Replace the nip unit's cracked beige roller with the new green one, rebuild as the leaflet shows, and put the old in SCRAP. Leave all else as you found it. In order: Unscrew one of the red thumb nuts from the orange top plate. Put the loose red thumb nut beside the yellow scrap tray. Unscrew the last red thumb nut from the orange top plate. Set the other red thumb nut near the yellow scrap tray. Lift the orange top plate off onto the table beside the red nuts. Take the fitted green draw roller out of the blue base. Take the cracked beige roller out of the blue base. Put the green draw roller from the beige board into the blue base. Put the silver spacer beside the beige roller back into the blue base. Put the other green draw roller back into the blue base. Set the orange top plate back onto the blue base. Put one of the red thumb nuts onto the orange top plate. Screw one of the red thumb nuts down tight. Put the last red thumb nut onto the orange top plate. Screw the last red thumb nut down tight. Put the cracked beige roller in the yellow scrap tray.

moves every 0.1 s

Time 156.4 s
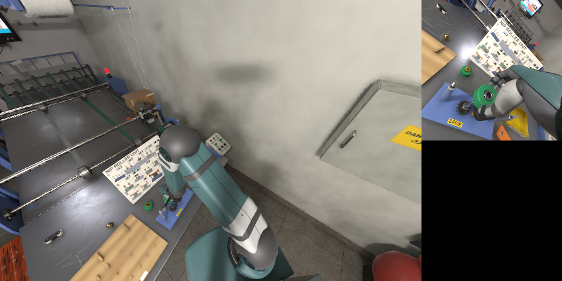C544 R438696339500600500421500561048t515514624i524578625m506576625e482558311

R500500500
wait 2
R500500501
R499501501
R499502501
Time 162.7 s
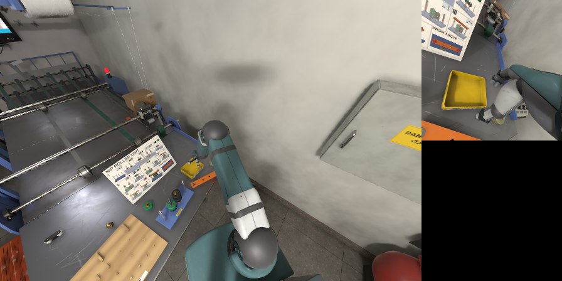C544 R473706412500600500464500593072t515503624i524590625m507590625e504578343

R542516538500509500500
R544516536500509500500
R546516535501509500500
R545517532501509500500
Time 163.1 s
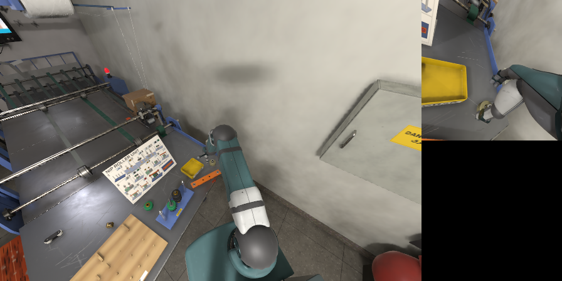C544 R492713429500600500478500598072t515503624i524590625m507590625e513588350

R539522527501508500500
R531526521501506500500
R518523511
R508515504
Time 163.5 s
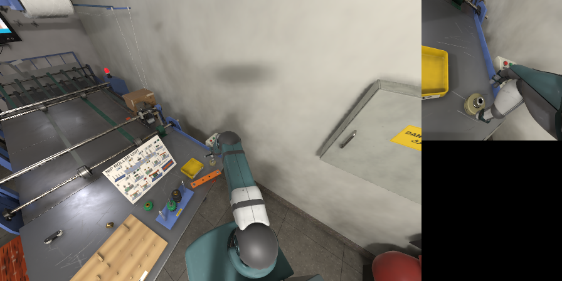C544 R502723436500600500485500599072t515503624i524590625m507590625e519600354

R501508500
R500506499500500500500
R500505500
hold
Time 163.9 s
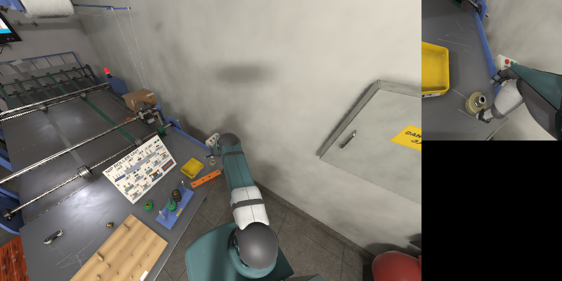C544 R503725436500600500485500599072t515503624i524590625m507590625e519602355

R500501500
hold
hold
hold
R500506499t500505500i500494500m500494500
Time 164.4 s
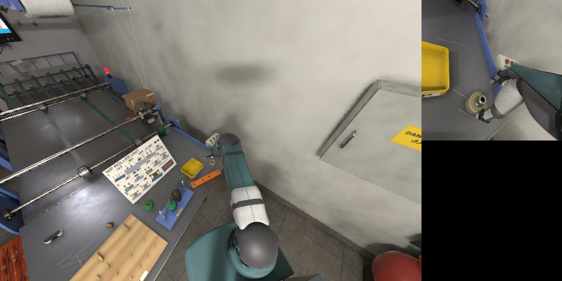C544 R503725436500600500485500599072t515503624i524590625m507590625e519603355

R500512498t500512500i500488500m500488500
R500517498i500488500m500488500
R500518499t500511500i500489500m500489500
R500512500t500503500i500495500m500495500
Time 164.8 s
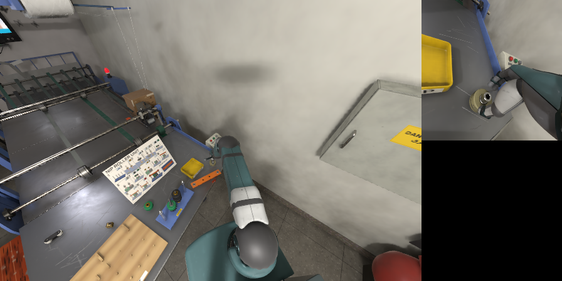C544 R503731435500600500485500599049t515514625i524578625m507578625e519608356

Rt500502500i500496500m500496500
Rt500503500
Rt500500499i500499500m500499500
Rt500505499i500497499m500497499
Rt500505500i500495500m500495500
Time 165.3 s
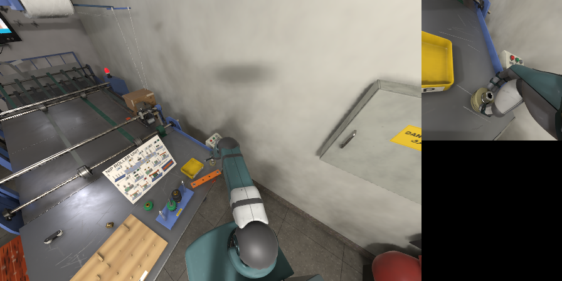C544 R503732435500600500485500599039t515519624i524573625m507573625e519609356

hold
Rt500503501i500497501m500496501
Rt500504500i500495500m500495500
Rt500504500i500495500m500495500
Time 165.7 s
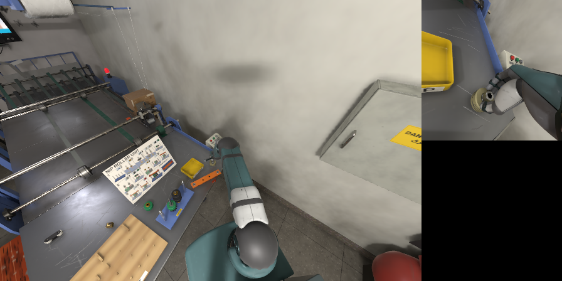C544 R503732435500600500485500599029t516524625i524567626m507567625e519609356

Rt500505500i500494500m500494500
Rt500505500i500495500m500495500
Rt499505500i500494500m500495500
Rt499505500i500494500m500494500
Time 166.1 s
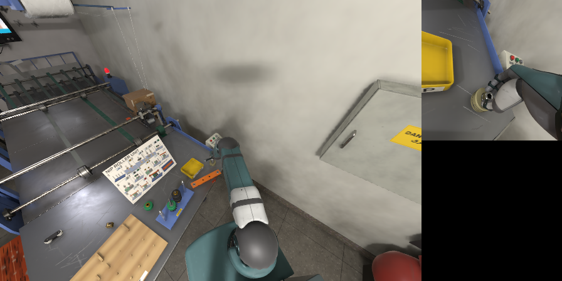C544 R503732435500600500485500599017t515529625i524561626m507561626e519609356

Rt500505500i500494500m500497500
Rt500500499i500494500m500500499
Rt500506498i500497499m499497498
Rt501512496i499496497m499493497
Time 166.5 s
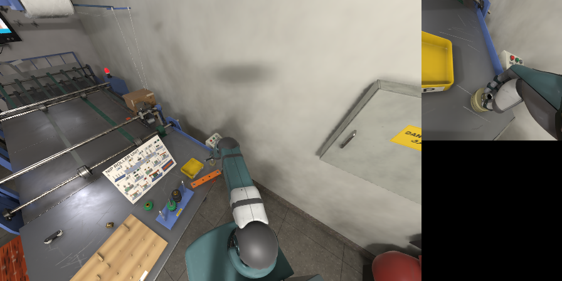C544 R503732435500600500485500599015t515529624i524557626m506560625e519609356

R501498500t501514497
R501488500i499496498
R498477498t501512497
R487468491500497500500m500493497
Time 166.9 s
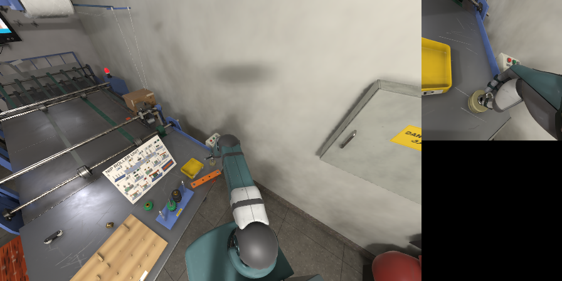C544 R502726435500600500485500599013t515531624i524558625m506560626e519604355

R474466483500495500500
R463470475500493500500t501512496i499494498m500492497
R458476469500492500500t501514496
R456479466499491500500t501516495i498493498m499491496
